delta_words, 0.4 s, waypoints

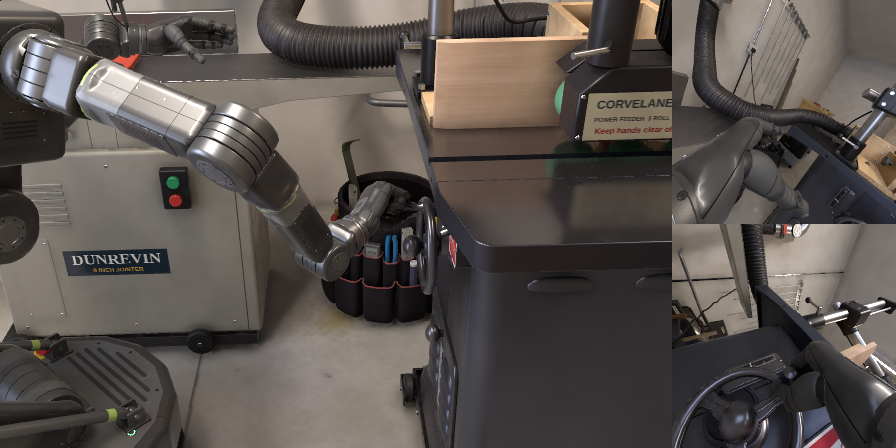R 120 656 1190, 85 36 38, -2 -71 71, 0, tips 23 45 120, 16 56 126, 7 41 66, -10 38 59, -21 38 54. L -256 424 1483, 89 32 -33, -41 22 -88, 96, tips 15 12 123, 21 -106 124, 4 -106 125, -13 -107 122, -28 -104 102. Camera 1368, -1 50 87, 100 2 0

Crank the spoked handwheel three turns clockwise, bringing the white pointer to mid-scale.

R right 1 down 17 near 60 tipaway 0t494513493i502489497m500500502r500500500l501500500 L right 0 tipaway 0
